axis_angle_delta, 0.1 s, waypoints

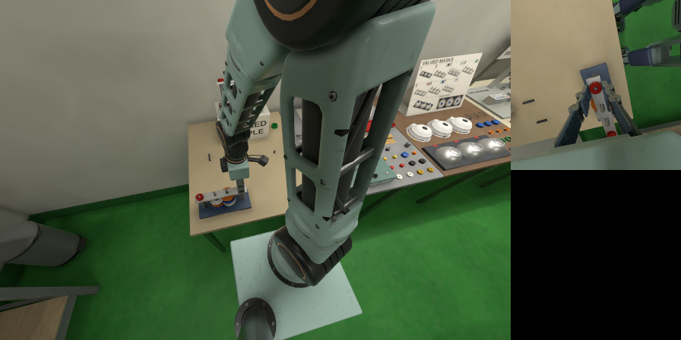R 304 104 133, -1 1 -100, -100 3 1, 27. Base. Camera -11 120 705, 54 -13 -83, -23 -97 0

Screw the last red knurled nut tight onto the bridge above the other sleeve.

position: -0.1 -0.4 0.1; rotation: -0.04 0.01 -1.00 27.5; gripper: 1.5
base: 0.0 0.0 0.0
